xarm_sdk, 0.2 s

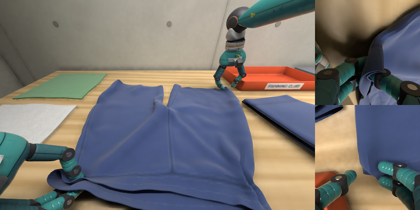R 526 -491 32, -7 -16 -98, 48 86 -17, 29, tips 0 -24 145, 12 22 146, -12 23 146. L 326 72 34, 16 -44 -88, 78 -49 39, 0, tips 0 7 146, 12 -3 147, -12 -5 147. Base. Head -21 35. Camera 190 -31 259, 76 -29 -57, -36 -93 0
right.set_servo_cartesian([526.2, -490.8, 32.2, -170.1, 1.1, 151.1])
right.set_gripper_position(197)
right.move_thumb(0.0, -23.6, 145.4)
right.move_index(11.5, 22.4, 146.4)
right.move_middle(-11.5, 22.8, 146.3)
left.set_servo_cartesian([325.7, 71.9, 33.7, 156.3, 15.3, 51.0])
left.set_gripper_position(0)
left.move_thumb(0.0, 6.8, 145.9)
left.move_index(11.5, -3.1, 147.3)
left.move_middle(-11.5, -5.0, 146.7)
base.move(0.0, 0.0, 0.0)
head.move(-20.9, 35.0)

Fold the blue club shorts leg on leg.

right.set_servo_cartesian([526.6, -489.9, 40.3, -170.1, 1.1, 151.2])
right.set_gripper_position(194)
right.move_thumb(0.0, -24.1, 145.6)
right.move_index(11.5, 22.0, 146.4)
right.move_middle(-11.5, 22.4, 146.1)
left.set_servo_cartesian([325.8, 72.2, 33.9, 156.4, 15.3, 51.0])
left.move_thumb(0.0, -25.1, 124.2)
left.move_index(11.5, 23.0, 131.2)
left.move_middle(-11.5, 19.6, 131.9)
